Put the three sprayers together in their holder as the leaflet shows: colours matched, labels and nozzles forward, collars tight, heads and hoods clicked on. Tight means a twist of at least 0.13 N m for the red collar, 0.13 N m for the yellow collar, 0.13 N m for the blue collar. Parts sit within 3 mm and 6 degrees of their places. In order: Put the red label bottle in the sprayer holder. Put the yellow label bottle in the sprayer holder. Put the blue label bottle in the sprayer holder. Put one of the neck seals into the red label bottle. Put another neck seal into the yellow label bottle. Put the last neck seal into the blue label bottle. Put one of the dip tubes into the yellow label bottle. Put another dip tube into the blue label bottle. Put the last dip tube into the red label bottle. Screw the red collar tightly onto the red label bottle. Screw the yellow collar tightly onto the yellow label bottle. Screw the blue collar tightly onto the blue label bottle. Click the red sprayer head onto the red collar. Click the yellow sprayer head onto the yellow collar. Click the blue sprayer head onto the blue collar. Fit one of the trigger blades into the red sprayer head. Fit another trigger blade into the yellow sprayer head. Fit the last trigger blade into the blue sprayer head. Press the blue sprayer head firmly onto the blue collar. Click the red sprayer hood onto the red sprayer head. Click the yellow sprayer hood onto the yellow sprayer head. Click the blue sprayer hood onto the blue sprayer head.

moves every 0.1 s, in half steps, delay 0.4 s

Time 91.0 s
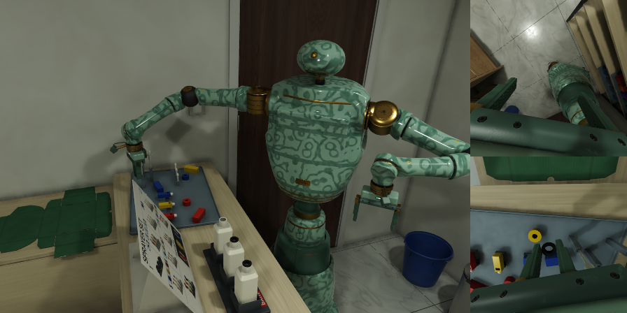C525 R399683586500600500447500585025e452603629 L621678497500600500410500543110e693618502

R580460416
R577464416
R575468419
R576470421e487490455
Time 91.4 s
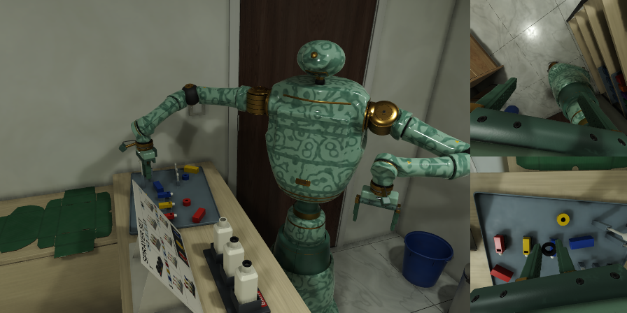C525 R414674570499600500447500585025e452602630 L621678497500600500410500543110e693618502

R579474424e486488448
R583478422e488486443
R581486418
R579488415
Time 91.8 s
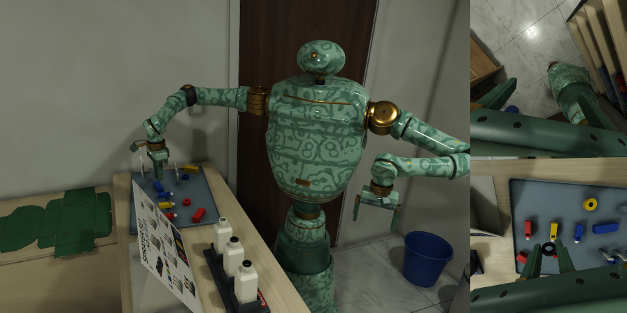C525 R430667553500600500448500585025e450601622 L621678497500600500410500543110e693618502

R579492415
R581494418
R582496420
R581496418
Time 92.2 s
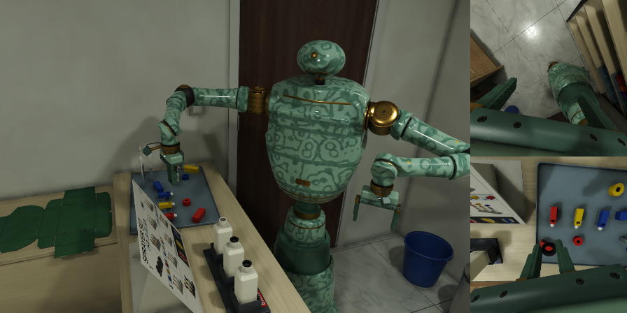C525 R447664536500600501448499585025e448599607 L621678497500600500410500543110e693618502

R578494417
R580494416
R577496418e534486407
R577496418
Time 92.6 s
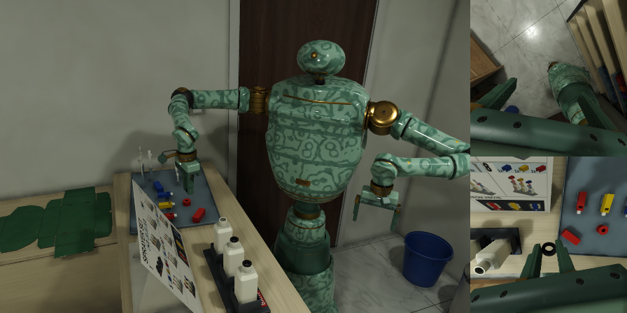C525 R464663519500600501448500585025e449597588 L621678497500600500410500543110e693618502

R571494426
R564498437
R547506452
R529516469
